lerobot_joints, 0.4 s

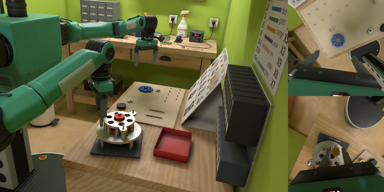R joints 76 46 -65 120 -92 107 30, 490 -200 117, 1 -1 -100, -65 76 -1, 38. L joints 87 60 -73 110 94 -104 11, 534 321 156, 0 0 -100, -64 -77 0, 110. Torso joints 519. Camera 766 -878 503, -17 90 -41, 98 21 6
{"right_j1.pos": 75.9, "right_j2.pos": 46.4, "right_j3.pos": -65.2, "right_j4.pos": 120.0, "right_j5.pos": -92.1, "right_j6.pos": 107.5, "right_j7.pos": 30.5, "right_grip.pos": 34, "left_j1.pos": 86.9, "left_j2.pos": 59.6, "left_j3.pos": -72.5, "left_j4.pos": 110.1, "left_j5.pos": 93.7, "left_j6.pos": -104.4, "left_j7.pos": 10.8, "left_grip.pos": 100, "t1.pos": 519.4}

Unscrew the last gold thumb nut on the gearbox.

{"right_j1.pos": 75.9, "right_j2.pos": 46.5, "right_j3.pos": -65.2, "right_j4.pos": 119.9, "right_j5.pos": -92.1, "right_j6.pos": 107.5, "right_j7.pos": 30.3, "right_grip.pos": 27, "left_j1.pos": 86.9, "left_j2.pos": 59.6, "left_j3.pos": -72.6, "left_j4.pos": 110.1, "left_j5.pos": 93.7, "left_j6.pos": -104.4, "left_j7.pos": 10.8, "left_grip.pos": 100, "t1.pos": 519.4}
